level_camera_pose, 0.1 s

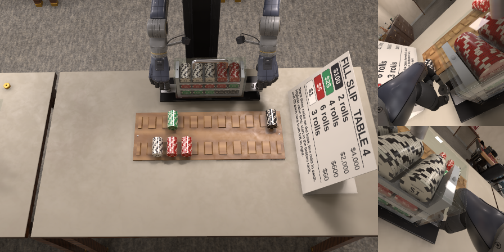R -131 1263 786, 0 100 0, 0 0 -100, 8, tips 3 30 125, 26 61 126, 7 45 69, -10 42 62, -22 41 56. L 237 1243 769, 0 100 0, 1 0 100, 13, tips 15 -27 124, 15 -66 125, 6 -45 63, -11 -43 56, -22 -41 51. Base. Camera 1303, -3 90 43, 100 3 0
R467816447500600500500500400008t500500500i500500500m500500500r500500500l500500500 L559811442500600500501500600013t500500500i500500500m500500500r500500500l500500500 B500500500

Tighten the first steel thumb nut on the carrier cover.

R467816447500600500500500400000t512507498i493493497m500500499 L559811442500600500501500600000t502486497i502513497l501501500
